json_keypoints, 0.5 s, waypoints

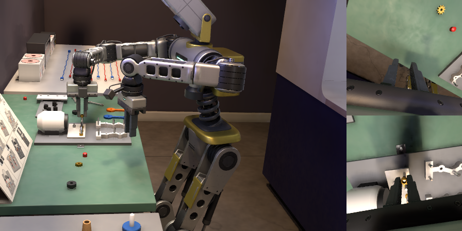R 485 -45 967, 0 0 -100, -99 11 0, 13. L 400 320 1032, 0 0 -100, 14 -99 0, 26. Base. Camera 776 1571 1547, -36 -87 -33, -93 36 7
{"right": {"points": [484.6, -44.3, 1086.9, 500.8, -46.5, 966.9, 468.3, -42.7, 966.9]}, "left": {"points": [400.2, 320.1, 1152.0, 403.1, 297.1, 1032.0, 396.8, 342.8, 1032.0]}, "base": [0.0, 0.0, 0.000]}

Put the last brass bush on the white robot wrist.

{"right": {"points": [484.4, -44.2, 1079.7, 494.5, -45.7, 959.7, 474.5, -43.4, 959.7]}, "left": {"points": [400.3, 319.8, 1152.1, 403.2, 296.8, 1032.1, 396.9, 342.5, 1032.1]}}
